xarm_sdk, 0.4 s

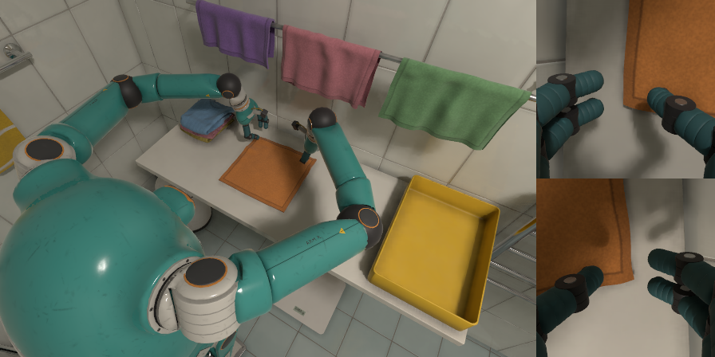R 617 -107 916, 31 24 -92, 95 -2 31, 32, tips 0 -25 145, 12 24 147, -12 24 146. L 603 95 915, 33 -17 -93, -94 -13 -32, 32, tips 0 25 145, 12 -24 146, -12 -24 147. Base. Camera -12 -407 1667, 48 37 -79, 58 -81 -2
right.set_servo_cartesian([616.6, -107.4, 916.2, 161.3, -13.3, 93.4])
right.set_gripper_position(217)
right.move_thumb(0.0, -25.2, 145.4)
right.move_index(11.5, 24.2, 146.8)
right.move_middle(-11.5, 24.0, 146.5)
left.set_servo_cartesian([603.4, 95.3, 914.8, -161.2, -11.6, -86.3])
left.set_gripper_position(213)
left.move_thumb(0.0, 24.7, 145.3)
left.move_index(11.5, -23.9, 146.5)
left.move_middle(-11.5, -23.9, 146.6)
base.move(0.0, 0.0, 0.0)

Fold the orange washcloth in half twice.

right.set_servo_cartesian([614.9, -107.7, 927.4, 160.4, -13.3, 93.3])
right.set_gripper_position(219)
right.move_thumb(0.0, -25.0, 145.3)
right.move_index(11.5, 23.8, 147.0)
right.move_middle(-11.5, 23.5, 146.4)
left.set_servo_cartesian([601.4, 95.7, 926.1, -159.6, -11.6, -86.5])
left.set_gripper_position(215)
left.move_thumb(0.0, 24.5, 145.4)
left.move_index(11.5, -23.3, 146.5)
left.move_middle(-11.5, -24.1, 146.5)
